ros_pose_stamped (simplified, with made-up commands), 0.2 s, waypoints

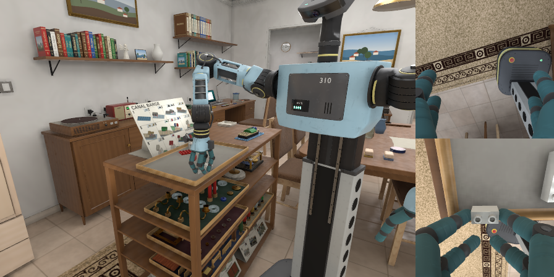R 342 -299 53, 0 1 -100, -96 -28 0, 27, tips 18 -21 131, 19 22 131, -19 14 129, -19 -13 129. L 282 343 69, 0 0 -100, 0 -100 0, 112, tips 19 66 131, 19 -66 131, -19 -66 131, -19 66 131. Base. Camera 863 374 421, -61 -74 -27, -77 64 -2
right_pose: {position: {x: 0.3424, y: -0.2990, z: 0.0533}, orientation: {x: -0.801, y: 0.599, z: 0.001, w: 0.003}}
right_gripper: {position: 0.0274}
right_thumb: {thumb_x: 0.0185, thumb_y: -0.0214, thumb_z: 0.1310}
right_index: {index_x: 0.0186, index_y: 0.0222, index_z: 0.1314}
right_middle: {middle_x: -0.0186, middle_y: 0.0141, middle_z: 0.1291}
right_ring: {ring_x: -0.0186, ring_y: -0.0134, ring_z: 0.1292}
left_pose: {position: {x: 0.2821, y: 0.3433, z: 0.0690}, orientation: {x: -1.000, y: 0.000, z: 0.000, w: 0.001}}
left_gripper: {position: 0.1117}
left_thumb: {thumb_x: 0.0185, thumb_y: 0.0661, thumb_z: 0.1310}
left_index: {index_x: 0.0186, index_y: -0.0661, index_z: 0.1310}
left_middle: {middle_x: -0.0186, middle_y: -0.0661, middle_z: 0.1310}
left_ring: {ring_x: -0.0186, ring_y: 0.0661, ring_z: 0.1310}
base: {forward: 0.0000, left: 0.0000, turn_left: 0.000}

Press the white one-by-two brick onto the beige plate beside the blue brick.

right_pose: {position: {x: 0.3381, y: -0.3090, z: 0.0694}, orientation: {x: -0.801, y: 0.598, z: 0.001, w: 0.001}}
right_gripper: {position: 0.0121}
right_thumb: {thumb_x: 0.0185, thumb_y: -0.0162, thumb_z: 0.1295}
right_index: {index_x: 0.0186, index_y: 0.0145, index_z: 0.1294}
right_ring: {ring_x: -0.0186, ring_y: -0.0135, ring_z: 0.1292}
left_pose: {position: {x: 0.2821, y: 0.3432, z: 0.0691}, orientation: {x: -1.000, y: 0.000, z: 0.000, w: 0.001}}
